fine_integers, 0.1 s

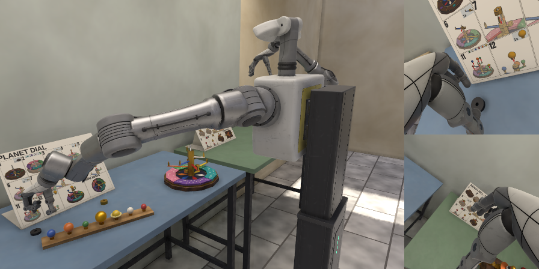R 409 -524 522, 0 0 -100, 100 0 0, 104, tips 9 -10 133, 25 112 135, 7 113 135, -11 113 131. L 707 626 73, 1 0 -100, -91 -42 -1, 28, tips 15 -20 122, 17 -81 123, 7 -47 80, -11 -44 72. Base. Camera -329 1010 611, 58 -77 -26, -80 -60 -1
40869,-52423,52150,-22204,-22200,4,10370,877,-991,13309,2489,11226,13492,652,11269,13534,-1137,11309,13134,70704,62620,7341,-26473,16832,-130,2759,1472,-2029,12206,1670,-8119,12329,659,-4696,8025,-1063,-4374,7156,0,0,0

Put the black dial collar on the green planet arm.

40862,-52424,52175,-22202,-22199,11,10370,878,-985,13311,2491,11221,13493,655,11266,13535,-1140,11305,13136,71428,64866,5584,-26866,15969,-164,2761,1438,-2057,12259,1635,-8098,12358,649,-4746,8015,-1062,-4373,7166,-11,-19,2
